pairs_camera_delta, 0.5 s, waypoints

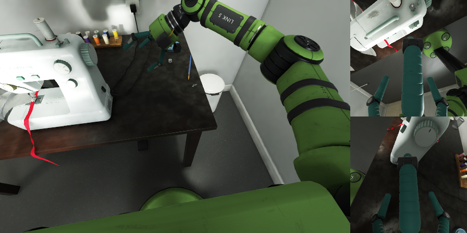R -127 -207 506, -79 42 44, -56 -80 -23, 102. L -391 -202 262, 0 55 83, 99 -13 9, 102. Camera 549, 0 -55 -83

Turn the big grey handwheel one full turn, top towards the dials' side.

R: position x=-67 y=-5 z=-4 rotation rx=-65.1 ry=+13.4 rz=+31.9 grip=+1 | L: position x=+0 y=+0 z=+0
